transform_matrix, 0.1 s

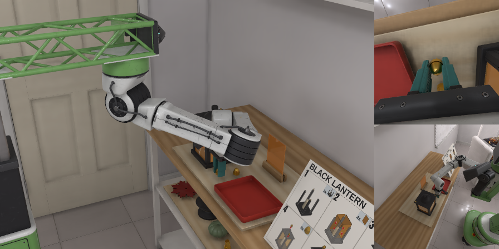R 696 43 47, -1 0 -100, 6 100 0, 24. Base. Camera -63 -1167 949, 41 80 -44, 89 -46 -1
matrix: -0.998 0.061 -0.007 0.696 0.061 0.998 0.003 0.043 0.007 0.003 -1.000 0.047; gripper: 0.024
base: 0.000 0.000 0.000

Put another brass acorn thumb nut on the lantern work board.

matrix: -0.998 0.059 -0.004 0.695 0.059 0.998 0.004 0.042 0.004 0.003 -1.000 0.032; gripper: 0.000
